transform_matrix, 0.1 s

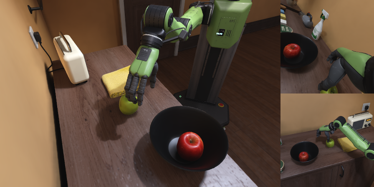R 782 -248 138, 7 1 -100, 98 -16 6, 80, tips 15 -1 124, 21 94 125, 4 94 125, -13 95 122. Camera 1157 -123 484, -70 -27 -66, -34 94 -2
matrix: 0.160 0.985 0.067 0.782 0.987 -0.161 0.013 -0.248 0.024 0.064 -0.998 0.138; gripper: 0.080; thumb: 0.015 -0.001 0.124; index: 0.021 0.094 0.125; middle: 0.004 0.094 0.125; ring: -0.013 0.095 0.122

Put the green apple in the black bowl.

matrix: 0.229 0.973 0.024 0.760 0.973 -0.229 0.006 -0.294 0.011 0.022 -1.000 0.127; gripper: 0.081; thumb: 0.016 -0.001 0.124; middle: 0.004 0.095 0.125
